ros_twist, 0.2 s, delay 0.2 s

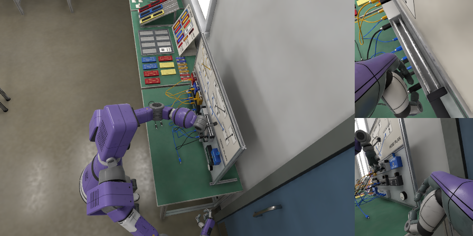R 475 -264 120, -10 86 -50, 80 37 47, 12, tips 18 28 106, 18 66 108, 6 43 74, -10 40 66. L 578 148 251, 24 -49 -84, -6 -87 49, 9, tips 17 -29 106, 18 -64 108, 7 -43 73, -10 -40 65. Base. Camera 167 -446 1576, 17 50 -85, 98 -19 8

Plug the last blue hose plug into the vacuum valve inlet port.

right_twist: {linear: {x: 0.000, y: 0.000, z: 0.000}, angular: {x: 0.00, y: 0.00, z: 0.00}}
right_gripper: {position: 0.012}
right_thumb: {thumb_x: 0.000, thumb_y: 0.000, thumb_z: 0.000}
right_index: {index_x: 0.000, index_y: 0.000, index_z: 0.000}
right_middle: {middle_x: 0.000, middle_y: 0.000, middle_z: 0.000}
right_ring: {ring_x: 0.000, ring_y: 0.000, ring_z: 0.000}
left_twist: {linear: {x: -0.081, y: -0.003, z: 0.030}, angular: {x: 0.00, y: 0.00, z: -0.09}}
left_gripper: {position: 0.009}
left_thumb: {thumb_x: 0.000, thumb_y: 0.000, thumb_z: 0.000}
left_index: {index_x: 0.000, index_y: 0.000, index_z: 0.000}
left_middle: {middle_x: 0.000, middle_y: 0.000, middle_z: 0.000}
left_ring: {ring_x: 0.000, ring_y: 0.000, ring_z: 0.000}
cmd_vel: {linear: {x: 0.000, y: 0.000}, angular: {z: 0.00}}
